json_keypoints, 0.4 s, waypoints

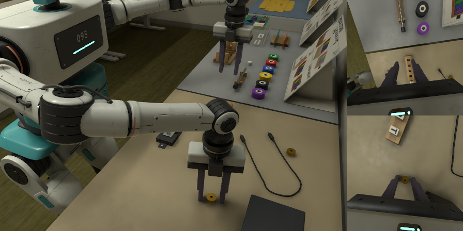R 582 -143 15, 0 0 -100, 98 22 0, 44. L 515 331 156, 0 0 -100, 100 -7 0, 44. Base. Camera 661 -628 613, -29 77 -57, 94 35 0
{"right": {"points": [582.1, -142.9, 134.9, 550.7, -150.2, 14.9, 613.5, -136.0, 14.9]}, "left": {"points": [515.4, 330.2, 276.0, 547.4, 328.3, 156.0, 483.4, 332.7, 156.0]}, "base": [0.0, 0.0, 0.000]}

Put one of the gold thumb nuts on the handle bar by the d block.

{"right": {"points": [582.8, -144.9, 136.9, 553.4, -151.9, 16.9, 612.2, -138.1, 16.9]}, "left": {"points": [514.9, 330.9, 276.0, 547.5, 328.6, 156.2, 483.4, 332.6, 155.9]}, "base": [-0.3, 0.0, 0.000]}
